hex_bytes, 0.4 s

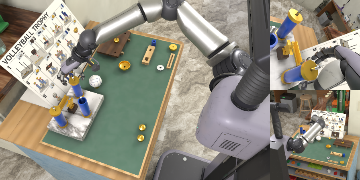R -246 716 536, 0 100 0, -96 0 -28, 54, tips 12 6 104, 20 72 105, 5 72 105, -8 34 54. Base. Camera 866, 0 83 56, 100 1 0

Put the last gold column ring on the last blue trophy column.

7FB8077768008008005458008008008008008008008008007FE7FE80E800800800
